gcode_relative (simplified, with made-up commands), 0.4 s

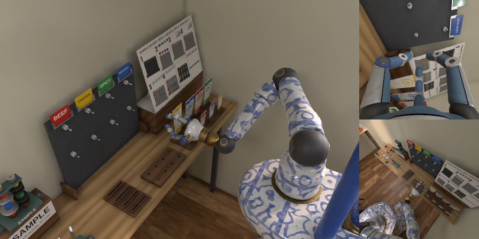R 592 -73 196, 100 -4 0, -3 -66 75, 35, tips 0 -26 146, 22 13 147, -22 13 147. Base. Camera 38 791 1088, 39 -65 -65, -86 -51 0

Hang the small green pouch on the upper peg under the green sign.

G91 G1 X-42.5 Y-19.1 Z-15.4 A14.6 B-0.5 C-0.1 S47.8
M100 (thumb) 0.0 -4.5 0.0
M100 (index) 2.9 1.5 0.0
M100 (middle) -3.7 2.1 0.0
